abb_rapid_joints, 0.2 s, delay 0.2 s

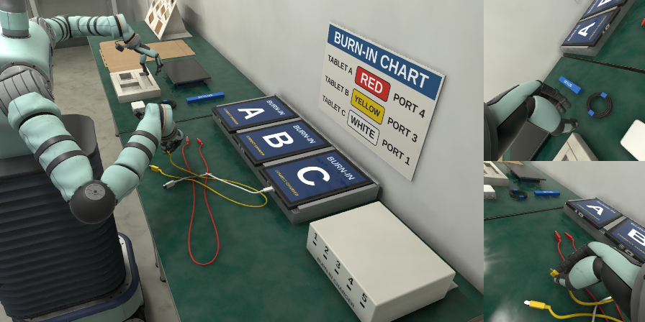R joints 27 60 -23 129 90 -80 60, 393 -167 58, -30 30 -91, 89 43 -16, 0, tips 13 32 104, 18 45 106, 7 46 105. L joints 27 78 -13 136 83 -88 73, 437 277 133, 0 0 -100, -99 17 0, 20, tips 13 -23 104, 18 -55 105, 3 -56 105. Torso joints 193. Base. Camera 244 -1178 720, 30 76 -58, 93 -36 0
T_ROB_R: MoveAbsJ [26.9,60.2,-23.3,129.4,90.2,-80.5,60.4], vmax, fine, tool0;
T_ROB_R: g_MoveTo 0.4;
T_ROB_R: Set_thumb [12.8,32.1,104.2];
T_ROB_R: Set_index [17.6,44.6,105.7];
T_ROB_R: Set_middle [6.9,45.5,105.1];
T_ROB_L: MoveAbsJ [26.9,78.3,-13.0,135.8,82.6,-87.5,73.4], vmax, fine, tool0;
T_ROB_L: g_MoveTo 20.3;
T_ROB_L: Set_thumb [12.9,-22.6,104.5];
T_ROB_L: Set_index [18.2,-55.2,105.0];
T_ROB_L: Set_middle [3.0,-55.9,104.9];
Set_torso [193.1];
Set_base [0.0,0.0,0.0];

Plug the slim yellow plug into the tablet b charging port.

T_ROB_R: MoveAbsJ [29.6,62.4,-22.2,125.1,99.3,-81.9,70.6], vmax, fine, tool0;
T_ROB_R: g_MoveTo 0.0;
T_ROB_R: Set_thumb [16.8,65.0,86.2];
T_ROB_R: Set_index [15.9,20.0,91.9];
T_ROB_R: Set_middle [3.9,35.5,100.1];
T_ROB_L: MoveAbsJ [27.0,78.4,-12.9,135.8,82.7,-87.5,73.4], vmax, fine, tool0;
T_ROB_L: g_MoveTo 20.7;
T_ROB_L: Set_thumb [12.9,-22.7,104.5];
T_ROB_L: Set_index [18.2,-55.7,105.0];
T_ROB_L: Set_middle [3.0,-55.7,104.9];
